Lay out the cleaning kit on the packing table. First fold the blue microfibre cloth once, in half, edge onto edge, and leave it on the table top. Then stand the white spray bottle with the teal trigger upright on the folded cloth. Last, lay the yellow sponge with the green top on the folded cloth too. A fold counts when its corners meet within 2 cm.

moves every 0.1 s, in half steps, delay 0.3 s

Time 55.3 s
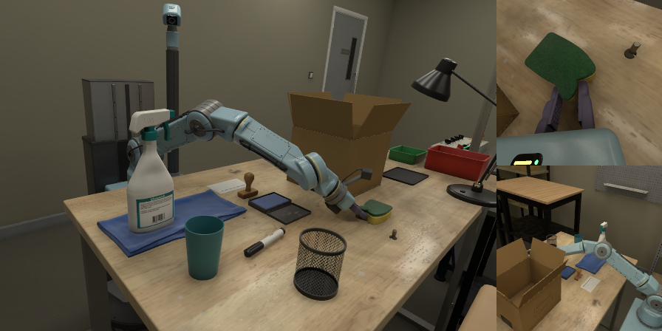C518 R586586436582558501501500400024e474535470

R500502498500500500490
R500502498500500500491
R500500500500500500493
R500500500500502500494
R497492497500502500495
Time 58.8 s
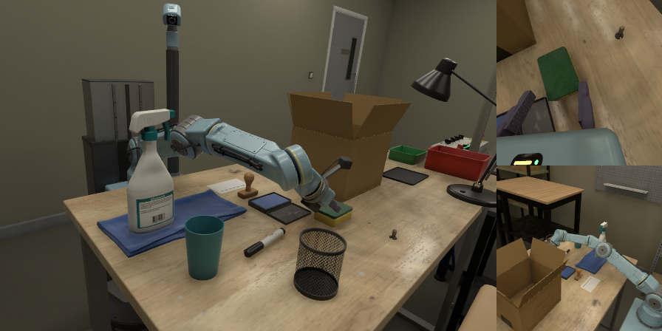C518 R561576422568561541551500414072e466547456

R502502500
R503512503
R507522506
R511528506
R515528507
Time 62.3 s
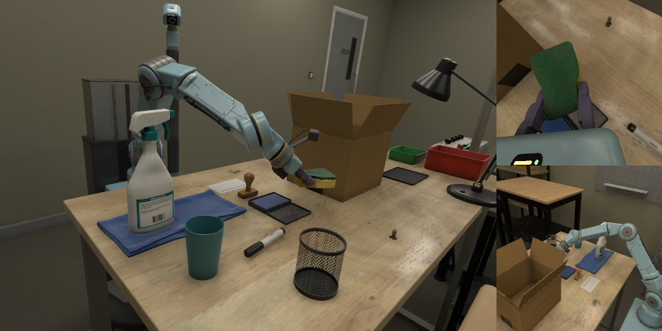C518 R544563435579561505507500400044e438505471

R407492503500534502500
R401502495500532500500
R404508490500528500500
R411510487500524502500
R417510488500522502500
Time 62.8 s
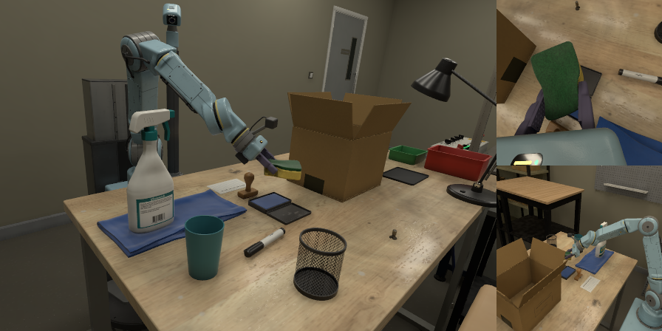C518 R520559437576562479473500404045e421490488

R418508491500522500500
R418508491500524500500
R422524493500520500500
R423548498502518500500e411534456
R426562501500516500500e410548442
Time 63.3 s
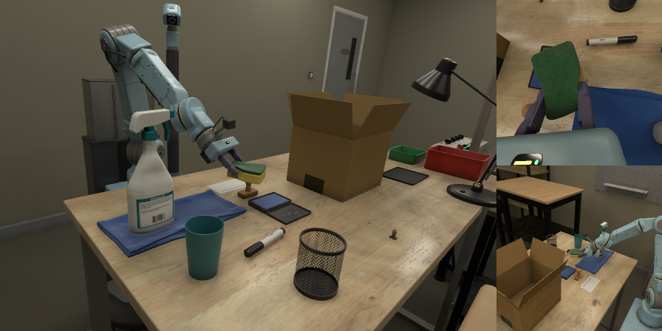C518 R496561434568562461450500413045e403487493

R441570508500512500500e420558434
R460566506e442558435
R483556504500502500500e469550442
R497542503e487536456
R500530502e495526468
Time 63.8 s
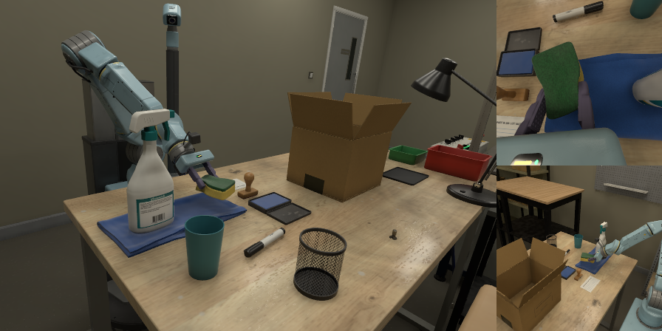C518 R476574434561562451437500422044e381497482

R500516500e497514483
R500508500e499506494
Re500502498
hold
R500500500500500500527
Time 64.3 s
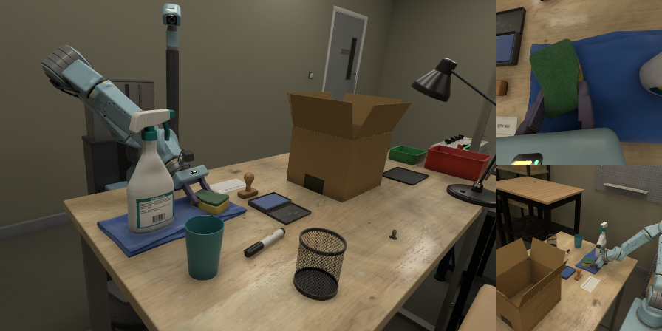C518 R473584435561562450436500423045e376506471

hold
R500502500
hold
hold
R496494499
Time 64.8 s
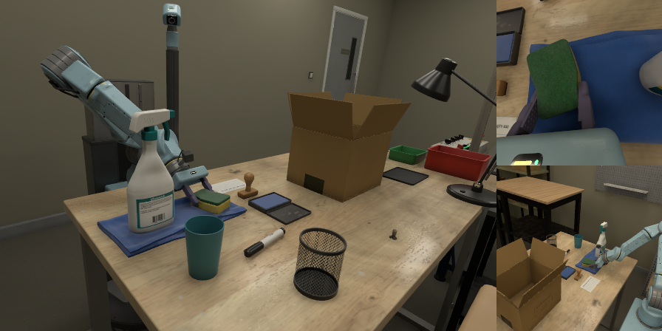C518 R473584435561562450436500423058e376506471

R490482498
R484462501
R480440508
R484428515
R491422521
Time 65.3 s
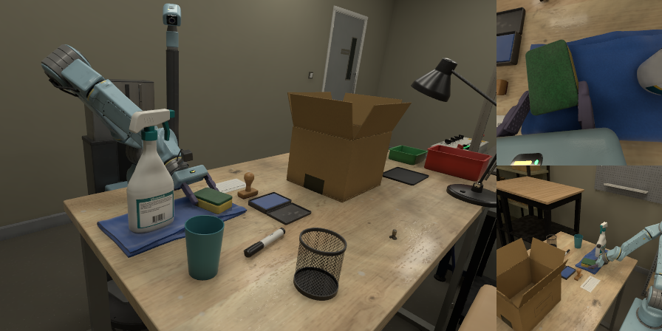C518 R472583435561562450436500423072e375505473

R497424522
R498442518
R500462510
R501468506
R500468510
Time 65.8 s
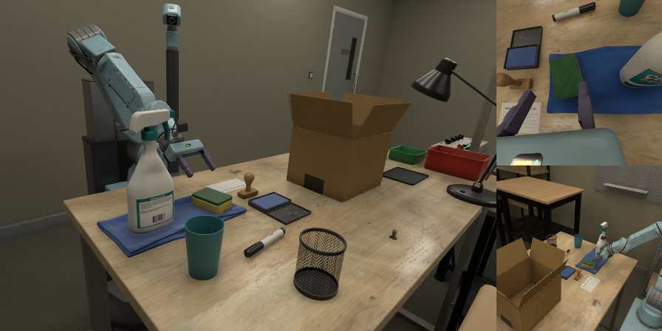C518 R469564439561562450436500423072e380487501

R500468510
R498468508
R500470508e514492540
R500470510
R500468510
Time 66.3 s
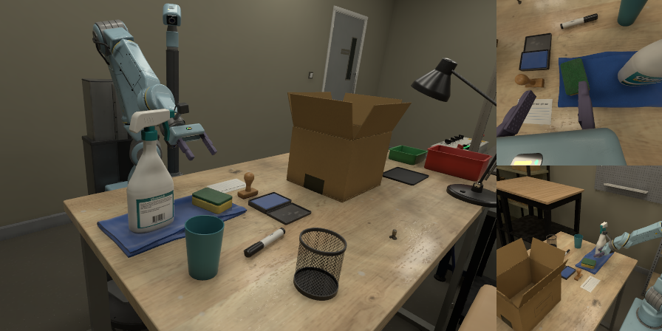C518 R469554442561562450436500423072e390481519

R500468510
R500468508
R500476508
R499488504
hold
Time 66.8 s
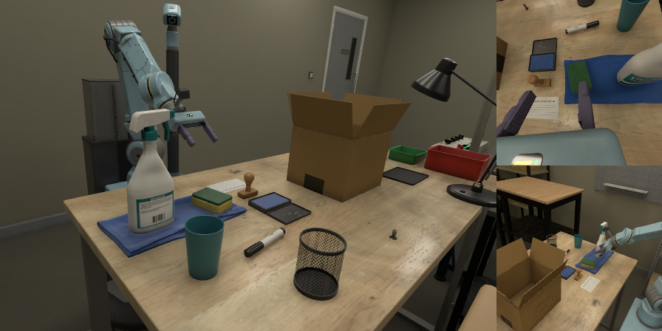C518 R469546444561562450436500423072e393480529

hold
hold
hold
hold
hold
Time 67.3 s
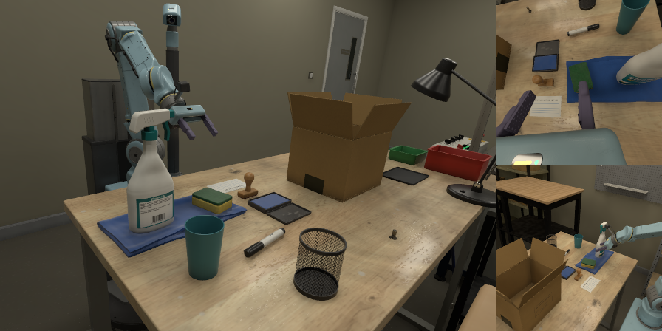C518 R469543445561562450436500423072e393480531

hold
hold
hold
hold
hold
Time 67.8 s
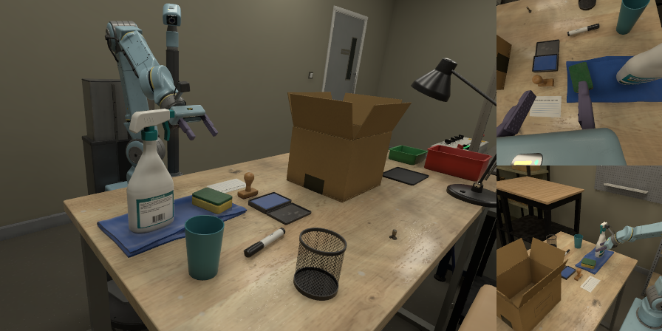C518 R469543445561562450436500423072e393480531

done
